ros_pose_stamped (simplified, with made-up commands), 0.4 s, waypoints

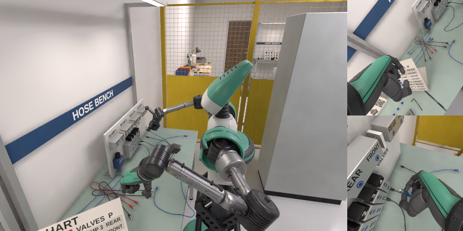R 544 -337 162, 50 27 -83, 1 -95 -31, 0, tips 19 35 106, 19 56 108, 7 45 62, -10 43 56, -22 41 51. L 290 482 380, 0 0 -100, -91 42 0, 10, tips 17 -29 107, 18 -65 108, 6 -44 74, -10 -40 66, -21 -39 60. Base. Camera 77 950 886, 18 -90 -40, -98 -20 -1
right_pose: {position: {x: 0.5437, y: -0.3374, z: 0.1615}, orientation: {x: -0.955, y: 0.036, z: -0.254, w: 0.150}}
right_gripper: {position: 0.0004}
right_thumb: {thumb_x: 0.0189, thumb_y: 0.0353, thumb_z: 0.1061}
right_index: {index_x: 0.0185, index_y: 0.0559, index_z: 0.1081}
right_middle: {middle_x: 0.0068, middle_y: 0.0453, middle_z: 0.0621}
right_ring: {ring_x: -0.0102, ring_y: 0.0429, ring_z: 0.0555}
right_little: {little_x: -0.0224, little_y: 0.0415, little_z: 0.0508}
left_pose: {position: {x: 0.2902, y: 0.4823, z: 0.3802}, orientation: {x: -0.538, y: 0.843, z: -0.001, w: 0.000}}
left_gripper: {position: 0.0099}
left_thumb: {thumb_x: 0.0174, thumb_y: -0.0293, thumb_z: 0.1067}
left_index: {index_x: 0.0176, index_y: -0.0649, index_z: 0.1079}
left_middle: {middle_x: 0.0063, middle_y: -0.0436, middle_z: 0.0743}
left_ring: {ring_x: -0.0098, ring_y: -0.0403, ring_z: 0.0660}
left_little: {little_x: -0.0213, little_y: -0.0392, little_z: 0.0597}
base: {forward: 0.0000, left: 0.0000, turn_left: 0.000}

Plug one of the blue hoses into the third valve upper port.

right_pose: {position: {x: 0.5800, y: -0.3025, z: 0.1038}, orientation: {x: -0.961, y: 0.069, z: -0.234, w: 0.128}}
right_thumb: {thumb_x: 0.0204, thumb_y: 0.0548, thumb_z: 0.0945}
right_index: {index_x: 0.0227, index_y: 0.0374, index_z: 0.0946}
right_middle: {middle_x: 0.0068, middle_y: 0.0454, middle_z: 0.0620}
right_ring: {ring_x: -0.0104, ring_y: 0.0428, ring_z: 0.0552}
right_little: {little_x: -0.0216, little_y: 0.0421, little_z: 0.0504}
left_pose: {position: {x: 0.2902, y: 0.4825, z: 0.3802}, orientation: {x: -0.538, y: 0.843, z: -0.002, w: 0.000}}
left_gripper: {position: 0.0097}
left_thumb: {thumb_x: 0.0173, thumb_y: -0.0291, thumb_z: 0.1060}
left_index: {index_x: 0.0171, index_y: -0.0647, index_z: 0.1080}
left_middle: {middle_x: 0.0062, middle_y: -0.0436, middle_z: 0.0747}
left_ring: {ring_x: -0.0107, ring_y: -0.0402, ring_z: 0.0662}
left_little: {little_x: -0.0209, little_y: -0.0398, little_z: 0.0594}
